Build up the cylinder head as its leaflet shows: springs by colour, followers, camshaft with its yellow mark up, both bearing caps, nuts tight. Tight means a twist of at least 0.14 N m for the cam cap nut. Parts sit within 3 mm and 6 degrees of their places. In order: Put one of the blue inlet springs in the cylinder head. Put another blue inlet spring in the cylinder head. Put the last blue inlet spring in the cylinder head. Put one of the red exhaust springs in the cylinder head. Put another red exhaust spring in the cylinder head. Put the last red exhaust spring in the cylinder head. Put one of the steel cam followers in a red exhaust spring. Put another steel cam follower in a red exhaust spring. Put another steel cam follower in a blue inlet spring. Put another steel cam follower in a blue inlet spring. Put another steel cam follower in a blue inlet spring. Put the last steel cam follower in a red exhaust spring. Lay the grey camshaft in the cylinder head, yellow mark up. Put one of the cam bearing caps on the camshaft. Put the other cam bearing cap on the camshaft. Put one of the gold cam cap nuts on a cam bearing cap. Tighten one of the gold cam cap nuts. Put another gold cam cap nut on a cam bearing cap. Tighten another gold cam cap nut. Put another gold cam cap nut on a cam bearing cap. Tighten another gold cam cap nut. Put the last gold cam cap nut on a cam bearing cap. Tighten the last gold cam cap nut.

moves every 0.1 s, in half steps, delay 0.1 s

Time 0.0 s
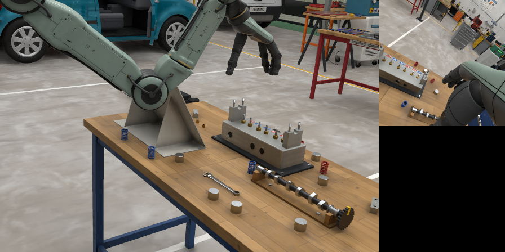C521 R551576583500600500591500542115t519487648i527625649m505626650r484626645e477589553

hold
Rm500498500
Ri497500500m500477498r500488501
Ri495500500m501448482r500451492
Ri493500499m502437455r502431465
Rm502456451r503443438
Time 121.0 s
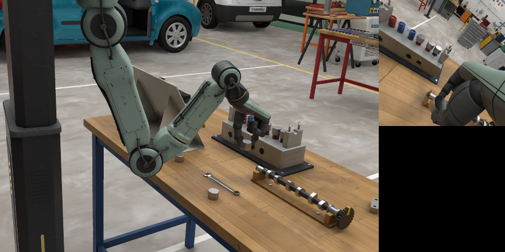C521 R557635585499600500588501548015t519531648i521576650m508554576r487551568e478642559

R515476590501492498500
R519478590503492499500
R524482589502490501500
R526486588502490501500
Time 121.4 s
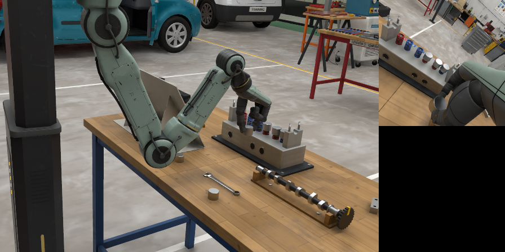C521 R561629605500600500585500553015t519531648i521576650m508554576r487551568e486639568

R528488588503492499500
R530490589501494498500
R530492589501494498500
R530496589503492499500
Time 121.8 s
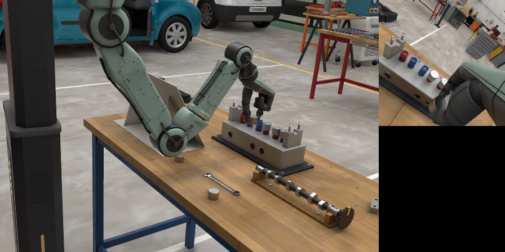C521 R567627625499600499581501558015t519531648i521576650m508554576r487551568e494633578

R529498585503494499500
R531498581503494499500
R531500575501494498500
R526506558
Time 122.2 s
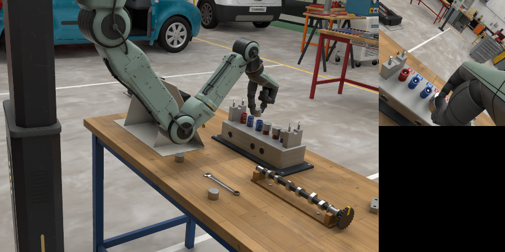C521 R573626644499600500578501563015t519531648i521576650m508554576r487551568e499626588

R518512538503498497500
R512520519
R507526509
R503528503
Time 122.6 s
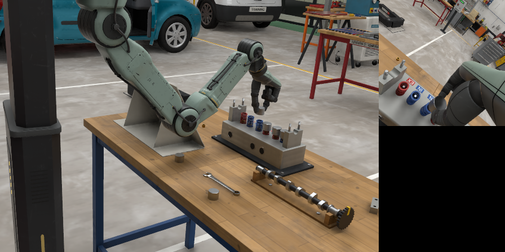C521 R578629654499600500577501564015t519531648i521576650m508554576r487551568e501623592

R500526500
R501516498500500500500
R501504498
hold
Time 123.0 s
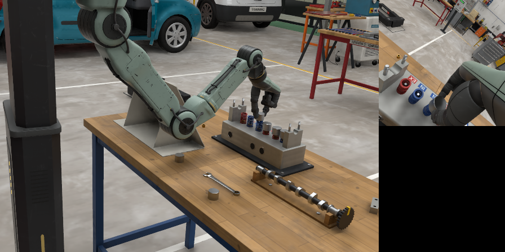C521 R578634654500600500577500564015t519531648i521576650m508554576r487551568e499625591

hold
R501502503
hold
R502502501
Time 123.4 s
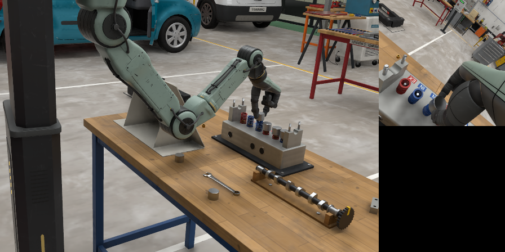C521 R578634654500600500577500564015t519531648i521576650m508554576r487551568e499625591

R500504500
R500508500
R500512500
R500514500
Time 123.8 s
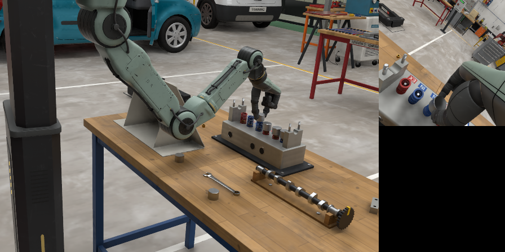C521 R579635655500600500577500564015t519531648i521576650m508554576r487551568e499625591

R500514500
R500514500
R499514502
R500512500
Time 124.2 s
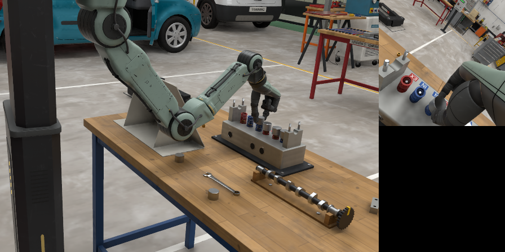C521 R579639655500600500577500564015t519531648i521576650m508554576r487551568e498626590

R500510500
hold
hold
hold
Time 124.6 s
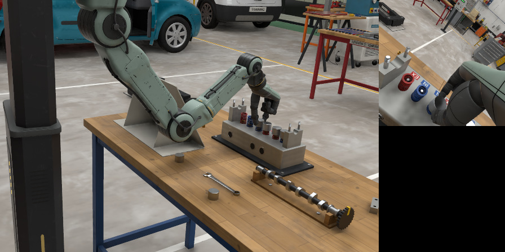C521 R579641655500600500577500564015t519531648i521576650m508554576r487551568e497627589

Rt501510498i501491498
Rt500501500i500499500
Rt500499500i500501500
hold
Rt500499500i500500499
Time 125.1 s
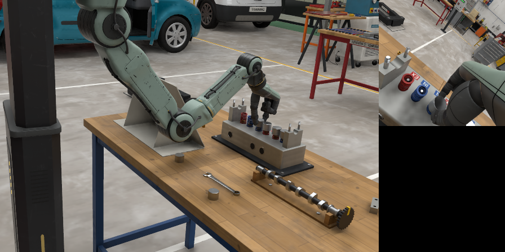C521 R579641655500600500577500564018t519529649i521578650m508554576r487551568e497627589

Ri500501500
Rt500495500i499505500m500500501r500500501
Rt501491500i499511500m500501504r500498506
Rt500490500i499513500m500499508r500499506
Rt500494500m500500507r500499507
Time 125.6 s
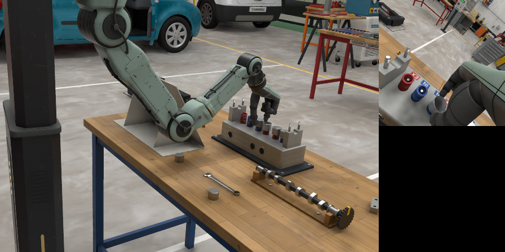C521 R579641655500600500577500564029t520522649i520587650m508554579r487549571e497627589

Rt500499500i500504500m500500506r500499506
Rm500499505r500499505
Rm500499504
hold
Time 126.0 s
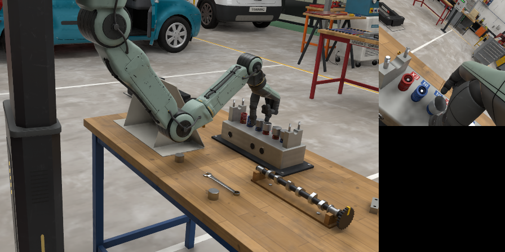C521 R579641655500600500577500564034t519519649i520593650m508553588r487548579e497627589

Rm500500501r500500501
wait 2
R501488498
R501472498
R497454490
